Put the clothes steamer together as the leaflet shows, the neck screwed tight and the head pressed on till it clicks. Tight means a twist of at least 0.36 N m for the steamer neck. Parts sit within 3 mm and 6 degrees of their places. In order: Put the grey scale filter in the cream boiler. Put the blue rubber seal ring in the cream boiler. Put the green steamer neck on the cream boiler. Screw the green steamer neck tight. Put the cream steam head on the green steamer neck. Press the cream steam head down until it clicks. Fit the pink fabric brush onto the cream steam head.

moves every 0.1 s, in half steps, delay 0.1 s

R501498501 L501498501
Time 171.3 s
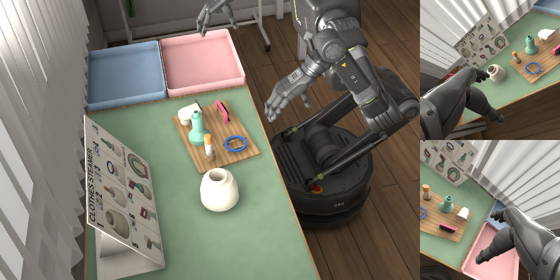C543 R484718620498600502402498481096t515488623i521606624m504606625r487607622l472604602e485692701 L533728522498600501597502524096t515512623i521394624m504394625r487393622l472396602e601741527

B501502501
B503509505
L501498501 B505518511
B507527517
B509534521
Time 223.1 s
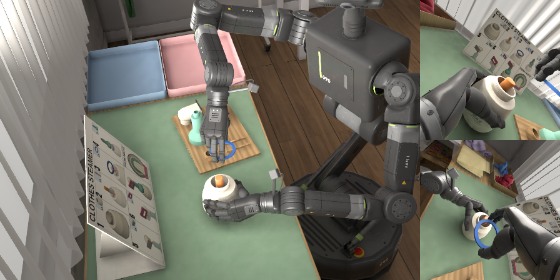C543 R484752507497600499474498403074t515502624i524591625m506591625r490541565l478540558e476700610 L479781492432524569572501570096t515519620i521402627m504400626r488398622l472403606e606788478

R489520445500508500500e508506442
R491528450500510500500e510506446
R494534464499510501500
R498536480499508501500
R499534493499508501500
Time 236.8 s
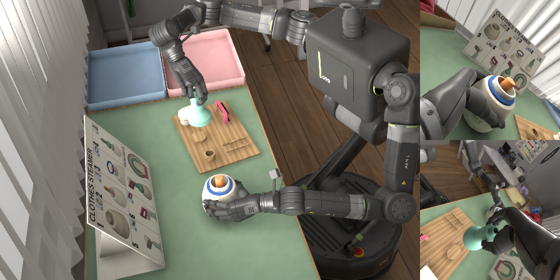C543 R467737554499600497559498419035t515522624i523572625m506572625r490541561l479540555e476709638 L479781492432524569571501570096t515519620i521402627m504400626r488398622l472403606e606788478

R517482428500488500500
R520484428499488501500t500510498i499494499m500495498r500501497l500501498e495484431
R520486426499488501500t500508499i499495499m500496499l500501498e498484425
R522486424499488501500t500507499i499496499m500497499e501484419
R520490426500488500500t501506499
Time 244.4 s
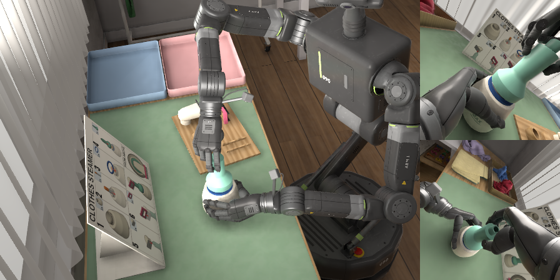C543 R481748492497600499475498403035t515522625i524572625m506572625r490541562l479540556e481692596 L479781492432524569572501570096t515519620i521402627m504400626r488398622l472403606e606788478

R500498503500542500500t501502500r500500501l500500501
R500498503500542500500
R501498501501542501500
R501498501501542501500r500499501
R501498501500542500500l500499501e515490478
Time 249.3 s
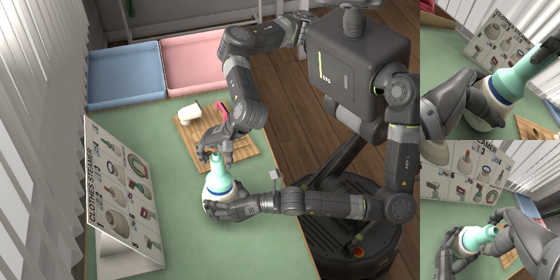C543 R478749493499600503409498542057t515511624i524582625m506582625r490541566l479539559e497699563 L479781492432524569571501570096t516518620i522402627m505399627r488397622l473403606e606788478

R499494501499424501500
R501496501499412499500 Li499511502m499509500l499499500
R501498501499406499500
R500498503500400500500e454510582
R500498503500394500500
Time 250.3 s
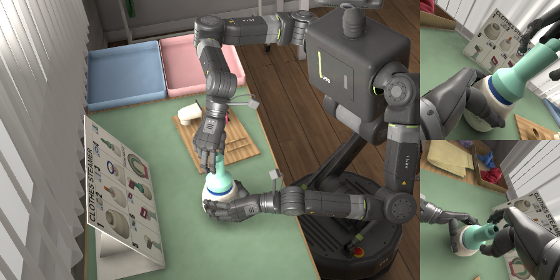C543 R480748492496600500455498411057t515511624i523582625m506582625r490541566l479539559e477706595 L479781492432524569571501570096t515518620i522402626m504399626r488397622l472402606e606788478

R500498500499406499500
R500498500500408500500
R503500500500412500500
R503500500500420500500e524504441
R501500501500430500500
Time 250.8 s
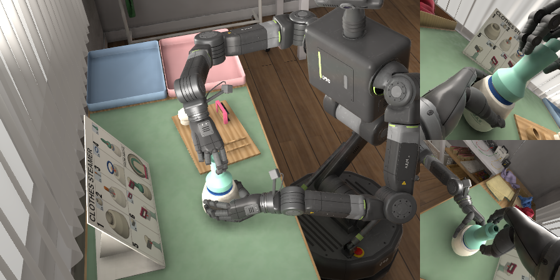C543 R481748493498600497541498409057t515511624i523582625m506582625r490541566l479539559e478717588 L479781492432524569571501570096t515518620i522402626m504399626r488397622l472402606e606788478

R500496500499444501500
R501498501500458500500
R501498501500474500500
R501498501500488500500
hold
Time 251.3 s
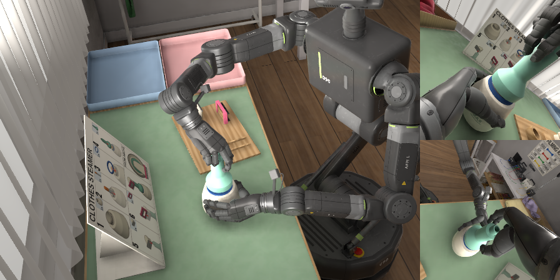C543 R481748494500600496577497436057t515511624i523582625m506582625r490541566l479539559e484716576 L479781492432524569571501570096t515518620i522402626m504399626r488397622l472402606e606788478

hold
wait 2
Rt500506500i500494500m500495500
Rt500511500i500489500m500489500
Rt500508500i500492500m500492500 Lt499486503i499512502
Rt501510499m500496499r500500499
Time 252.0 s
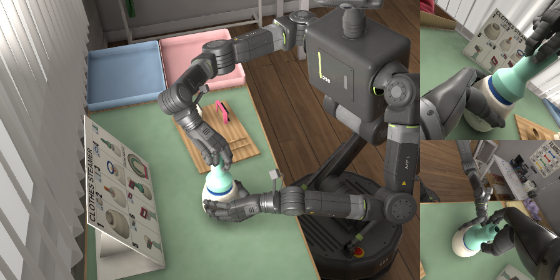C543 R481748494500600497578498437042t515518625i524575625m506575625r490541566l479539559e485716575 L479781492432524569571501570096t515518620i522402626m504399626r488397622l472402606e606788478

Rt502522495i499490498m500491497r500500497l500500498
Rt503534488i498483496m500485494
Rt504534487i498482495m500483494r500500497l501500497
Rt504534486i498479494m499481493r500500497
Rt503532488i498480495m499482494l501501498
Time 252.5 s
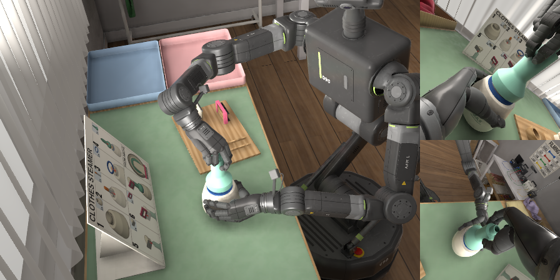C543 R481748494500600497578498437032t516526624i524573625m506573624r490540562l479539557e485716575 L479781492432524569572501570096t516518620i522402627m504399626r488398622l472402606e606788478

Rt502528490i498482496m499484495r500500497l500500498
Rt502523493i498485497m500487497l500500498
Rt501518495i499488498m501490498r500501497l500500498
R500498503500508500500t501513496i499491498m501492498l500501498
R500498503500522500500t500509498i499493499m500494499r500501498l500501498
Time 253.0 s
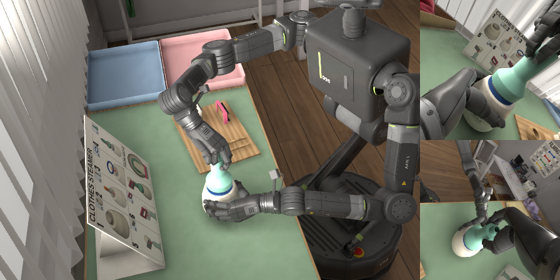C543 R481748494500600497578498437033t515525624i524572626m506572625r490541558l479540553e485716575 L479781492432524569572501570096t516518620i522402627m504399626r488398622l472402606e606788478

R500498503500534500500t500506499i499495499m500496499r499501498e479500542
R500498503500540500500t501508499m500495499l500501499
R499498501500542500500t502511498i499494499r499501499l500501499
R499500501500542500500t503512497m500494498r500501499
R498500504499542501500
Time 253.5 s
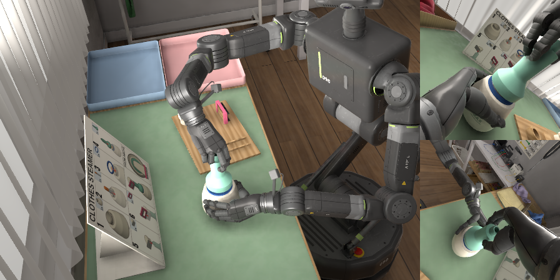C543 R481748493499600497555498417034t514523624i524572625m507572625r490542556l478542551e480716584 L479781492432524569572501570096t516518620i522402627m504399626r488397622l472402606e606788478

R500500503499542501500t503511498
R500498503500540500500t503513497i499492498m499492498e491484531
R499498501500540500500t503515497i499491498m499491498
R499500501500542500500t503516496
R500500503500542500500t502517496
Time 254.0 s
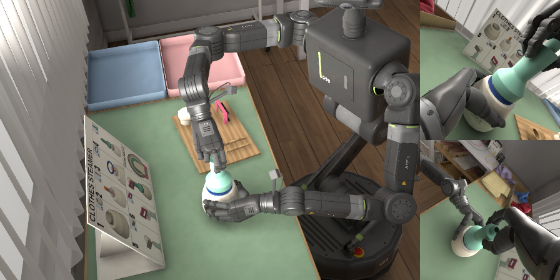C543 R481748493498600497522498403033t515524624i524572625m506572625r490543556l478542551e477713592 L479781492432524569572501570096t516518620i522402626m504399626r488397622l472402606e606788478

R500500503500542500500t502516496
R500500500500542500500
R500500500500542500500t502514497m500493498
R500500500500542500500e504470504
R500500503500542500500
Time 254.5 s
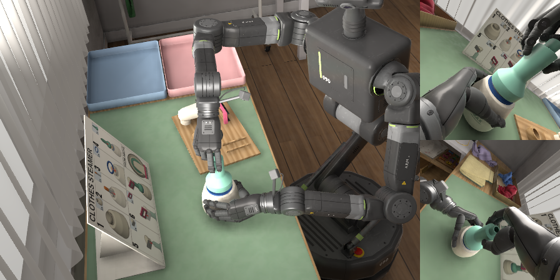C543 R481748492497600498486498401033t516524624i524572625m506571625r490543556l478542551e477709595 L479781492432524569572501570096t516518620i522402626m504399626r488397622l472402606e606788478

R500500503500542500500
R500500503500542500500
R500500503500544500500t501513497i498493499m500494498
R500500503500544500500
R499500501500542500500
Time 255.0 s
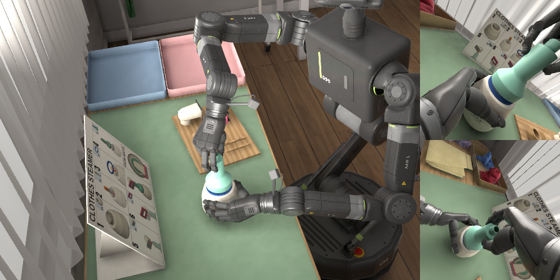C543 R480748492497600499450497413034t516524624i524572625m506572625r490543556l478542551e478702595 L479781491432524569572501570096t516518620i522402626m504399626r488397622l472402606e606788478

R499500501500542500500e513478479
R500500503501542501500
R500498503501542501500
R500500503501542499500
R498498504500544500500
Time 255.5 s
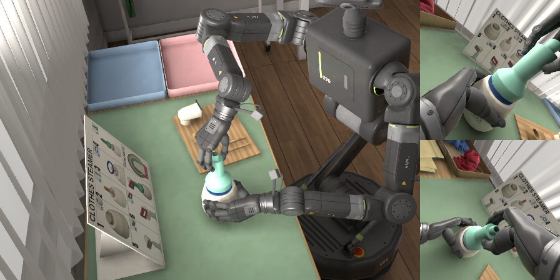C543 R479748492497600500422498437034t516523624i524572625m506571625r490543556l478542551e481697589 L479781492432524569572501570096t516518620i522402626m504399626r488397622l472402606e606788478

R500500503500542500500
R500500503500542500500
R500500503500542500500e521488467
R500500503500544500500
R500500503501542499500
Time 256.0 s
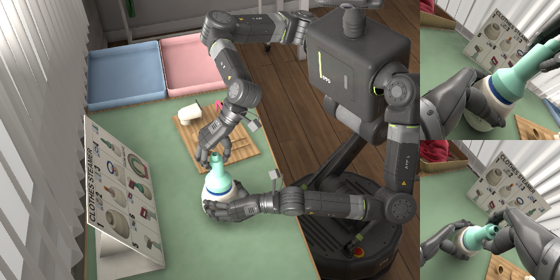C543 R479748492497600501405498469034t516523624i524572625m506571625r490543556l478542551e486695581 L479781492432524569572501570096t516518620i522402626m504399626r488397622l472402606e606788478

R498498504503542500500t501515496
R498500504501542501500
R501500504500542500500
R501500504500540500500t501516496i499492498m500494498
R498500504501542499500t501518496i499491498m500493498
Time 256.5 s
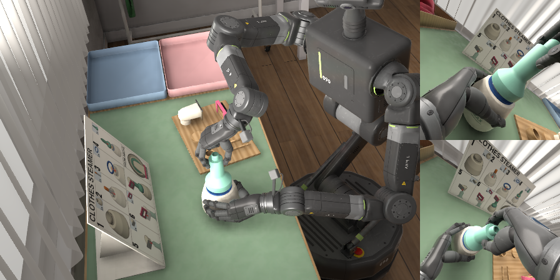C543 R478748492498600502400498506034t516523624i524571625m506571625r490543556l478542551e491695573 L479781492432524569572501570096t516518620i522402626m504399626r488397622l472402606e606788478

R498500504501540499500m500492498e519520465
R500500503500540500500t501519496
R501500504500540500500t502518496m499493498
R501500504500540500500
R500500506501540499500t502515497i499494499m500495499
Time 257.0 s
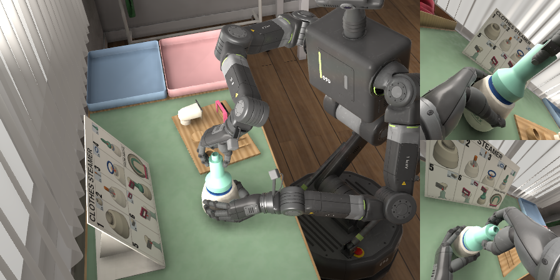C543 R478748492499600502408498540033t515522624i524570625m506570625r490543556l478542551e496699564 L479781491432524569572501570096t516518620i522402626m504399626r488397622l472402606e606788478

R500500506501532499500t502514497i499495499
Rt502513498m500496499
Rt501512498i499496499m500497499
hold
Rt501511498
Rt501509498i499498499m500498499
Rt500503500i500499500m500499500
Rt500499500i500501500m500501500
Rt500499500i500501500m500502500
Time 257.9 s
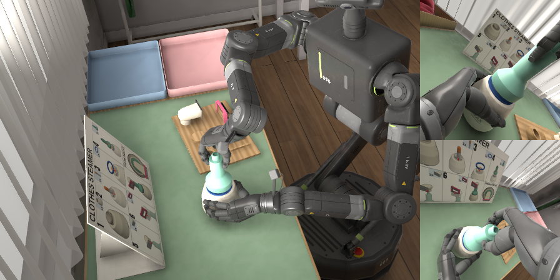C543 R478748493499600503417498555035t515521624i524571625m507570625r490543556l478542551e500701559 L479781492432524569572501570096t516518620i522402626m504399626r488397622l472402606e606788478

R500500503t500499500i500503500m500503500
R501500501499500499500t500499500i500503500m500503500
Rt500496500i500506500m500506500r500499502l500499501
Rt500494499i500507500m500507500r500497503
Rt500496499r500498506l501498505
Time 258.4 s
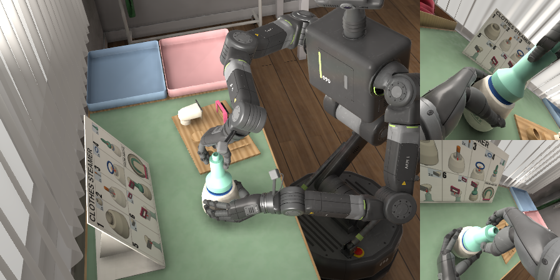C543 R477749493500600503417498556043t515517625i524575625m507575625r490542556l478541551e500701560 L479781492432524569571501570096t516518620i522402626m504399626r488397622l472402606e606788478

Rt500498500r500499504l501499504
R501498501500498500500r500500503l501498504
R500498503500488500500t500501500r500500502l500500504
R500498503500476500500t500501500r500500502l500500504
R500496503500462500500r500500502l500500502
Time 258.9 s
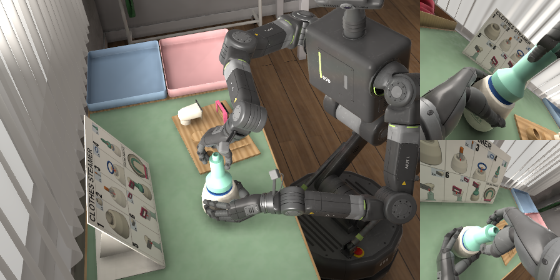C543 R477749493500600503414498551052t515513624i524580625m507580625r490540563l479539558e500701560 L479781492432524569571501570096t516518620i522402626m504399626r488397622l472402606e606788478

R500496503500448500500r500500502l500500501
R500496503500434500500r500500502
R500498503500422500500r500500502
R501498501500412500500l501500500e449508571
R500498503499406499500
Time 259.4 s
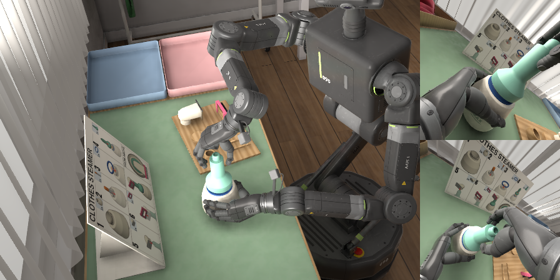C543 R478749492498600503400498507052t515513624i524580625m507580625r490540565l478539559e491698571 L479781492432524569571501570096t516518620i522402626m504399626r488397622l472402606e606788478

R500498503499398499500
R501498504500394500500
R501498501500394500500
R501498501499394499500e472536557
R499498501499398499500
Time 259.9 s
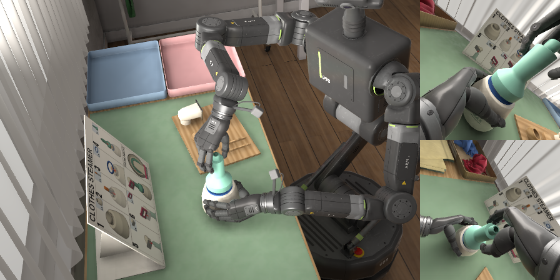C543 R480748492496600501439499421052t515513624i524580625m507580625r490540566l479539559e479705590 L479781492432524569571501570096t516518620i522402626m504399626r488397622l472402606e606788478

R499498501499402499500
R500498500499406499500
R499498501499406499500
R499498501499408499500
R500498500500412500500
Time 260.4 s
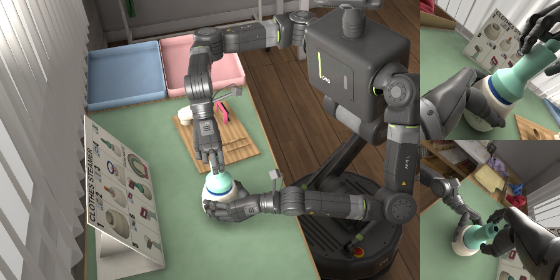C543 R481748493498600498520498402052t515513624i524580625m507580625r490540566l479539559e476715593 L479781492432524569571501570096t516518620i522402626m504399626r488397622l472402606e606788478

R503500500499420501500e523502440
R504498502499430501500
R501496501499444501500
R501498501500458500500
R501500501500474500500
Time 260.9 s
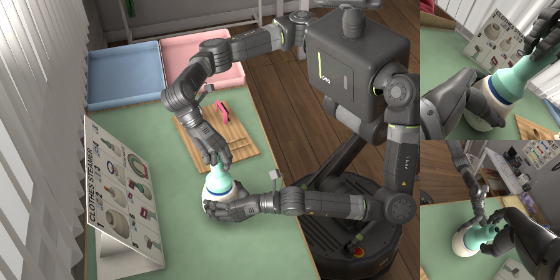C543 R481748494500600496572497431052t515513624i524580625m507580625r490540566l479539559e482717579 L479781492432524569571501570096t516518620i522402626m504399626r488397622l472402606e606789478

hold
R500498503
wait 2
Rt500503500i500497500m500498500
Rt500508500i500495500m500492500
Rt500505500m500494500
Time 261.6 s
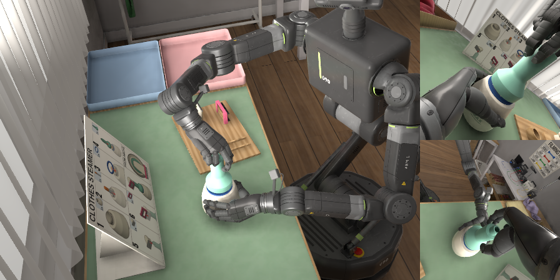C543 R481748494500600496578497437051t515514624i524579625m507580625r490540566l479539559e484717575 L479781492432524569571501570096t516518620i522402626m504399626r488397622l472402606e606789478

Rt500504500i500495500m500495500
Rt500503500i500496500m500501500
Ri500496500
Rt499500500i499500500m499500500
Rt500508499i499496500m499494499r500500499l500500499
Rt502521495i498489498m499487497r500500497l500500498
Rt504534488i498481495m500482494l500500497
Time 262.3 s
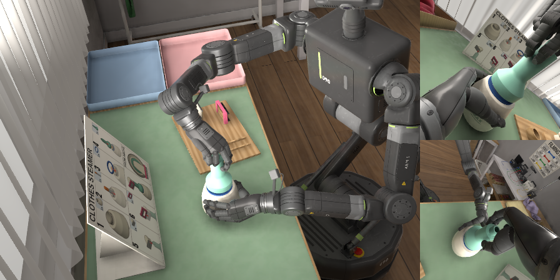C543 R481748494500600496578497437037t515522624i524574625m506575625r490540566l479539559e484717575 L479781492432524569571501570096t516518620i522402626m504399626r488397622l472402606e606789478

Rt503526491i499485496m500486495r500500497
Rt502526491i499484496m500484495r500500497l501501497
Rt502524492i498485496m499485495r500500497
Rt502521494i498487497m500487496r500500497l501501498
Rt501517496i498489498m500489498r500501497l500500498
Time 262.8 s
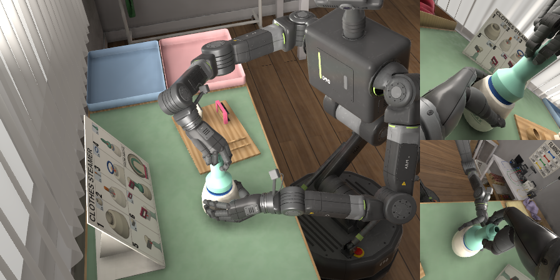C543 R481748494500600496578497437032t515525624i524572625m506573625r490540561l479540555e484717575 L479781491432524569571501570096t516518620i522402626m504399626r488397622l472402606e606789478

R500498503500510500500t501514497i499491499m500491498l500500498
R500498503500520500500t501511497i499492498m500492498r500501498l500500498
R500500503500532500500t501509498i499494499m500494498r500501498l500501498e481498538
R499500501501542501500t502506499i499496499m500495499
R499498501500554500500t502508498i499495499r499501499
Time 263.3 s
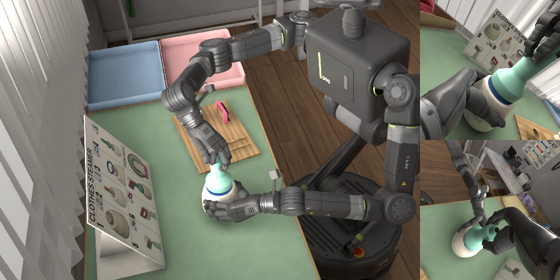C543 R481748494499600496567498426034t514523624i524571625m506573625r490541557l479541552e482717579 L479781491432524569571501570096t516518620i522402626m504399626r488397622l472402606e606788478

R499498501500562500500t502512498i499494499m500493498r499502499
R497500503500568500500t502513497i499493499l500501500
R500500503500574500500t502515497i499492499m499491498
R500498503499580501500e490462542
R500498503499586501500t501514497m499492498
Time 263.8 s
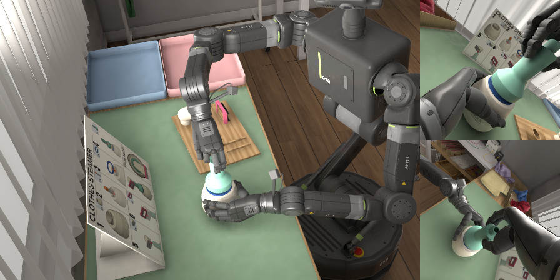C543 R481748493498600498516498401034t515524624i524572626m506572625r490543556l478542551e477714592 L479781491432524569571501570096t516518620i522402626m504399626r488397622l472402606e606788478

R500500503500590500500t501512498m500493498
R500500503500592500500t501509498i499494498m500494498
R499500501500594500500t501507499i499495499e518452478
R499500501500594500500t501506499m500495499
R499500501500594500500t500508498
